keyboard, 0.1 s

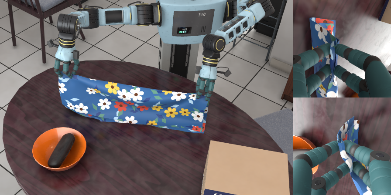R -298 1024 1182, -12 97 -19, 45 23 86, 0, tips 18 -9 130, 19 7 131, -19 22 129, -19 7 127. L 250 1081 1124, -14 86 -49, 1 -49 -87, 0, tips 18 -4 128, 19 -20 129, -19 -22 129, -19 -7 126. Camera 1981, 2 69 72, 100 -2 0

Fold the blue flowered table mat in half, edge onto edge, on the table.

R> a3 r3 s1 e1 l1 L> a3 r12 s8 k1 e1 l1 x1
